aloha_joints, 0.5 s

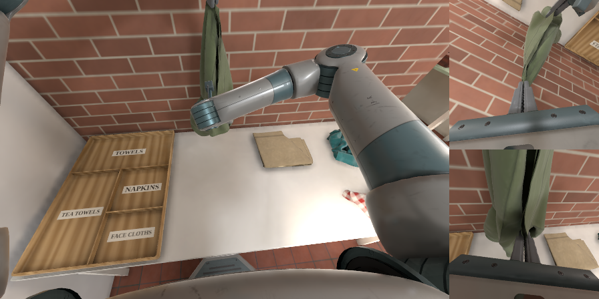R joints 94 15 -107 113 39 -98 117, 685 -54 1132, 77 -21 -60, -27 -96 0, 4. L joints 119 8 -83 79 73 -91 -75, 737 -44 1486, 70 0 -71, -40 82 -40, 3. Torso joints 852. Base. Head -7 51. Camera 134 -9 1571, 63 -7 -78, -11 -99 0
[2.069, 0.133, -1.457, 1.384, 1.277, -1.586, -1.304, 0.02, 1.638, 0.270, -1.867, 1.976, 0.680, -1.704, 2.043, 0.03, 0.852, 0.000, 0.000, 0.000, -0.114, 0.884]

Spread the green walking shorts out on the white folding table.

[2.070, 0.133, -1.457, 1.386, 1.276, -1.587, -1.302, 0.02, 1.652, 0.355, -1.876, 2.042, 0.654, -1.663, 2.007, 0.04, 0.852, 0.000, 0.000, 0.000, -0.114, 0.884]
